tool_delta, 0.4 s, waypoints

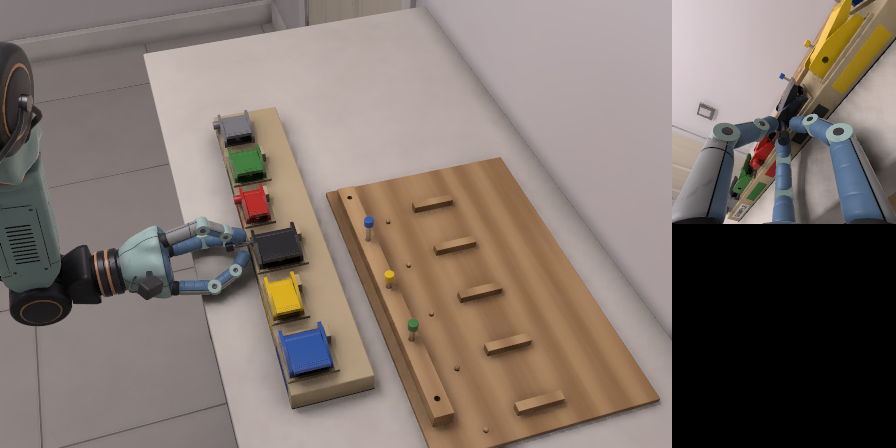R -130 752 672, 96 -1 28, 0 100 1, 16, tips 0 -16 146, 14 8 145, -14 7 145. Base. Camera 794, 0 73 69, 100 0 0

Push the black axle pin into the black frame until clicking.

R500500497499500499505t500499500i501501500m498502501 B500500500
